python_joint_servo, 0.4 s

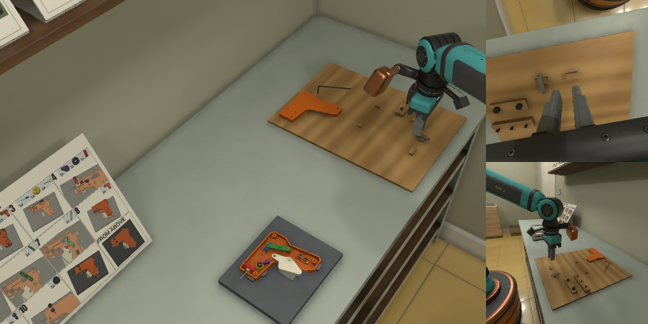R joints 18 -3 110 1 72 -41, 592 -169 88, 0 1 -100, -39 92 1, 17. Camera -65 717 1060, 60 -34 -73, -53 -85 -4
arm.servo_j([0.313, -0.044, 1.921, 0.013, 1.264, -0.718])
arm.gripper.move(0.017)

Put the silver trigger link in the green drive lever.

arm.servo_j([0.388, 0.012, 1.933, -0.003, 1.190, -0.738])
